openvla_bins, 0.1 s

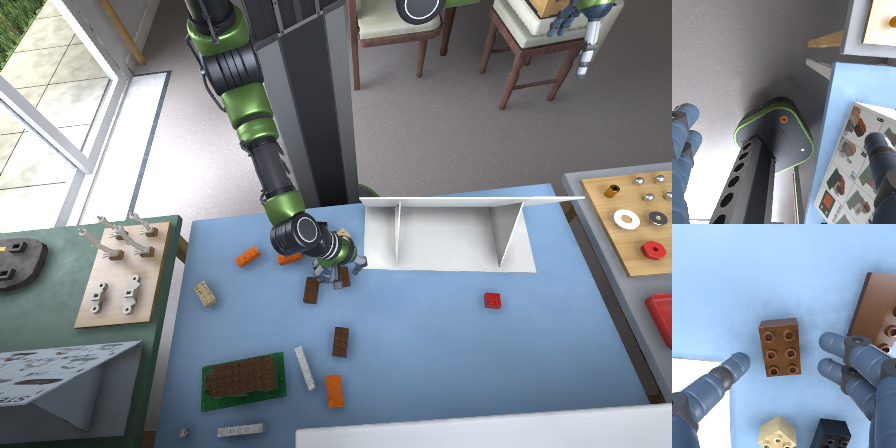R 13 121 893, 10 50 86, -99 16 2, 54, tips 0 -36 145, 12 36 147, -12 35 147. L 515 -387 798, 10 51 86, 4 86 -51, 126, tips 0 75 145, 12 -74 147, -12 -74 147. Base. Camera 863, -10 -50 -86

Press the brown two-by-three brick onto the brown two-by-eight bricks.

128 129 129 128 128 128 110 128 128 128 128 128 128 128 128 128 128 128 128 128 128 128 255 128 128 128 128 128 128 128 128 128 128 128 128
